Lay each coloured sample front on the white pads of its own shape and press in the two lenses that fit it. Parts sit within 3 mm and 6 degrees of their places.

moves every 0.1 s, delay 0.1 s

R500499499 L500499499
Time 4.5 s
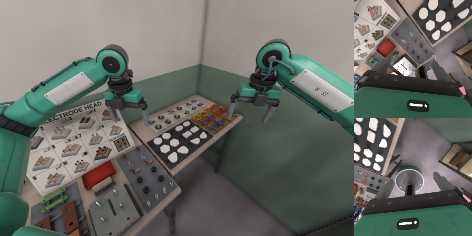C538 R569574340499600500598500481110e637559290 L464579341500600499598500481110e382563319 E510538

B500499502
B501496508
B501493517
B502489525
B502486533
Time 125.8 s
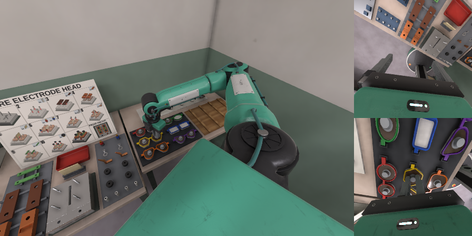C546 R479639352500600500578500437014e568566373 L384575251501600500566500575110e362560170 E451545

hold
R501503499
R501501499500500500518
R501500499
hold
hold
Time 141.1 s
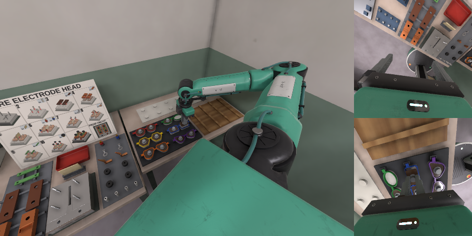C546 R516635372500600500542500409014e606559354 L384575251501600500566500575110e361560170 E451545

R501508500
R501506499
R500504499
R500504499
R500504499
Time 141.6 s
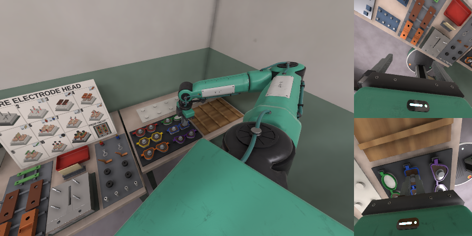C546 R517639373500600500542500409014e605559355 L384575251501600500566500575110e361560170 E451545

R500505499
hold
hold
R500503499
R500501499500500500518
hold
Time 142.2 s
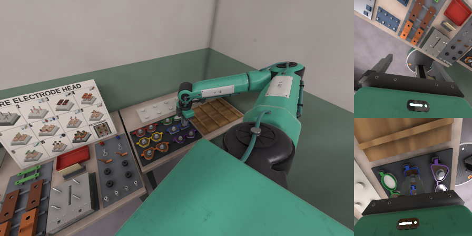C546 R516639373500600500542500409014e605559355 L384575251501600500566500575110e361560170 E451545

R500499499
hold
R501496499
R501488500
R502479503500500500504
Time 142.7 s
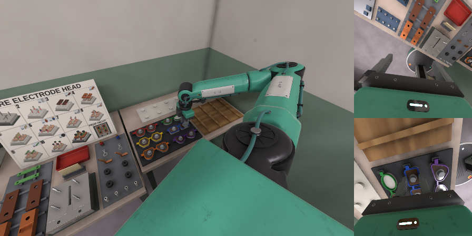C546 R517639373500600500542500409032e605559355 L384575251501600500566500575110e361560170 E451545

R506474517
R511474533
R514483544500499500500
R515492549
R516498551500499499500
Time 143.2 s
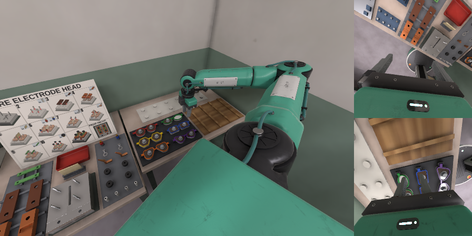C546 R521628385499600500543500410036e608558353 L384575251501600500566500575110e361560170 E451545

R517499551
R517499551501499500500
R516499551501499500500
R516499551
R516499551501499499500
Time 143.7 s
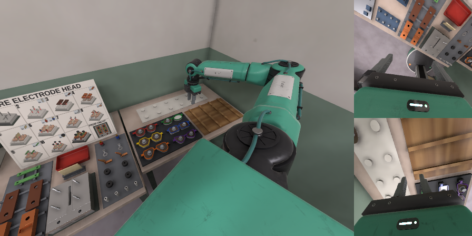C546 R529627413500600499544500410036e603559356 L384575251501600500566500575110e361560169 E451545

R516499551
R516499551501499500500
R517499551501499500500e471498518
R517500550e465495520
R515501548502499499500e461502519
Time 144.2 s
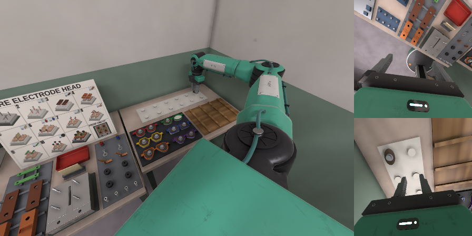C546 R539628440499600499546499411036e592562364 L384575251501600500566500575110e361560169 E451545

R513506541e461508516
R509510527501499499500
R504511514
R502507504
hold
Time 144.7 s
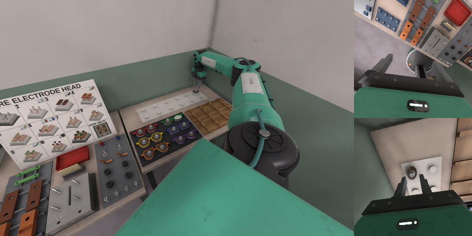C546 R544632458500600499547500412036e576563371 L384575251501600500566500575110e362560169 E451545

hold
hold
hold
hold
R497506499500500500496
R495514498
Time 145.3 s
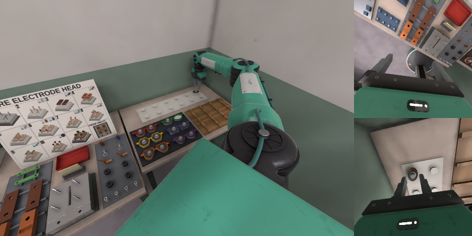C546 R545632458500600500547500412036e576564371 L384575251501600500566500575110e361560169 E451545

R496515498
R500511498
R501507499
R500504498
R500500498500500500468
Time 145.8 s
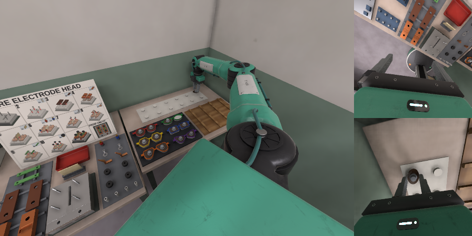C546 R543639459500600500547500412032e573566371 L384575251501600500566500575110e361560169 E451545

hold
hold
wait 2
R500496499
R500488498
R498479495
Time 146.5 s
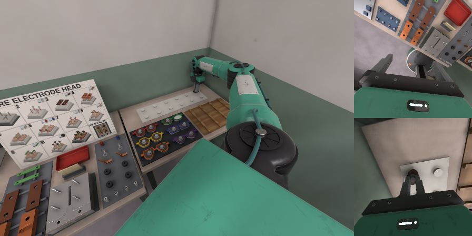C546 R543639459500600500547500412014e573566371 L384575251501600500566500575110e361560169 E451545

R491476481501498500500
R484477465501496500500
R479485454500495500500
R476492451499495501500
R475498450499495501500
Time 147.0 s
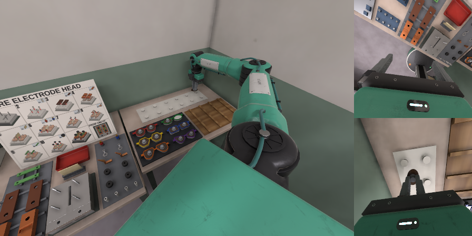C546 R537630447501600501551501414014e586562367 L384575251501600500566500575110e361560169 E451545

R476499450499495501500
R476499450499495500500
R476499450499495500500
R476499450499495501500
R475500450499495501500
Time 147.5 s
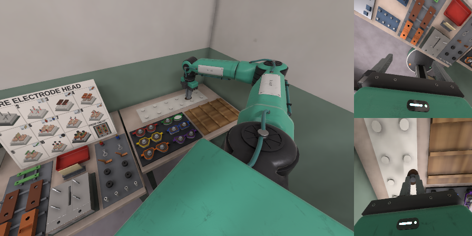C546 R524629421501600501559500419014e596560362 L384575251501600500566500575110e361560169 E451545

R476500450499495500500
R476500450500495500500
R477502454500496500500
R480506459499496500500
R487510472499497501500e494500505
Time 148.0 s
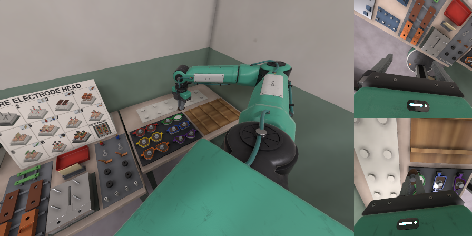C546 R511630396500600501566501425014e597561361 L384575251501600500566500575110e361560170 E451545

R494511485
R498506495
R500503498
hold
hold
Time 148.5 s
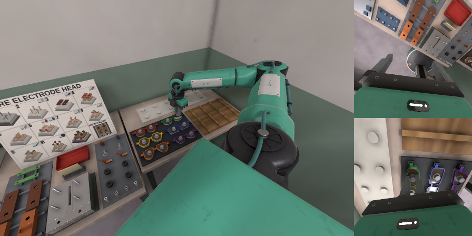C546 R508634389500600500568500426014e596561362 L384575251501600500566500575110e361560169 E451545

R500502499500501500500
R500506498
R500507498
R500506499
R500505499
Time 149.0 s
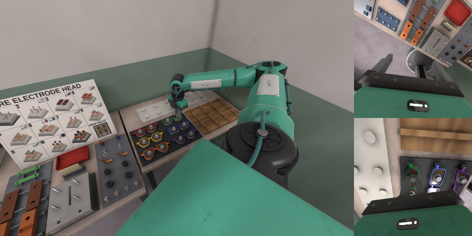C546 R508637388500600500567500426014e595561362 L384575251501600500566500575110e361560169 E451545

R500504499
R500504499
R500504499
R500504499
R500504499500500500500
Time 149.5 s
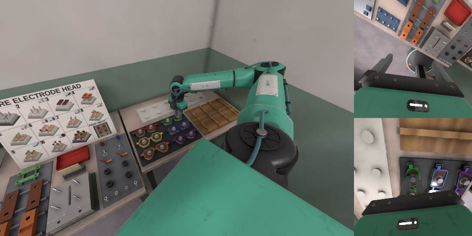C546 R507639389500600500567500426014e595562363 L384575251501600500566500575110e361560170 E451545

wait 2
R500502499
R500501499500500500518
R500500499
hold
R501498498
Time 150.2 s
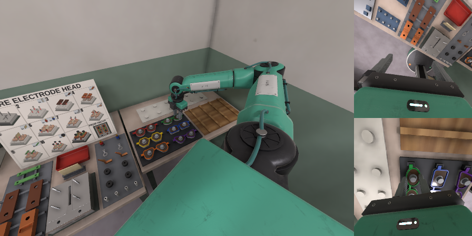C546 R507639389500600500567500426032e594562362 L384575251501600500566500575110e361560169 E451545

R501496498
R500487499
R500475499500500500538
R500460499
R501449498
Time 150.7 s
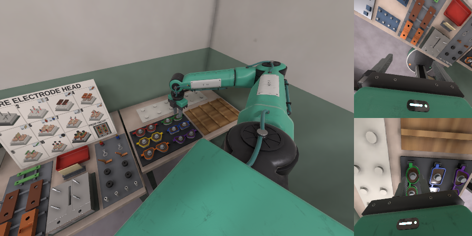C546 R507634388500600500567500426032e596561362 L384575251501600500566500575110e361560169 E451545

R501444496
R502445494
R503451488
R504461482
R505477479
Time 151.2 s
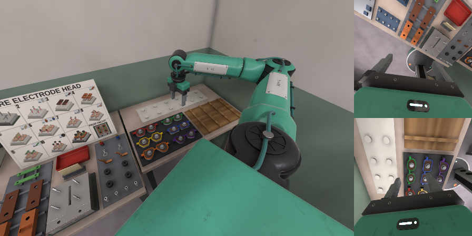C546 R508607386500600500567500426070e598558360 L384575251501600500566500575110e361560169 E451545

R506492480
R504499488500501500500
R501499495
hold
hold
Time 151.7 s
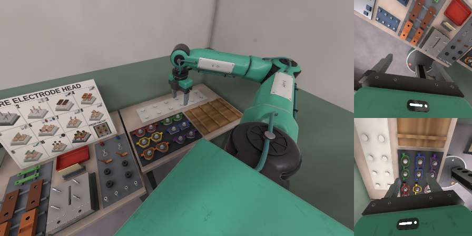C546 R510601379500600500566500425070e601557358 L384575251501600500566500575110e361560170 E451545

hold
hold
hold
hold
hold
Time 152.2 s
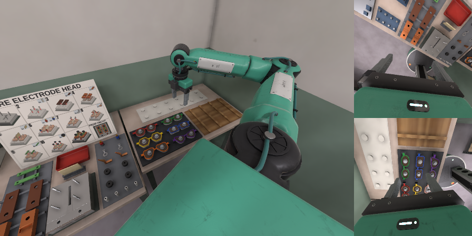C546 R510601379500600500566500425070e601557358 L384575251501600500566500575110e361560170 E451545

hold
hold
hold
hold
hold
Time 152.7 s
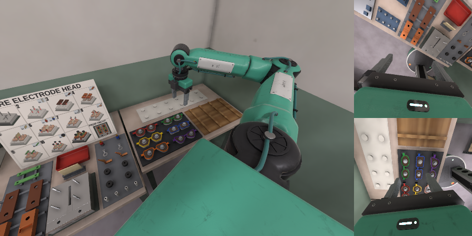C546 R510601379500600500566500425070e601557358 L384575251501600500566500575110e361560169 E451545

done
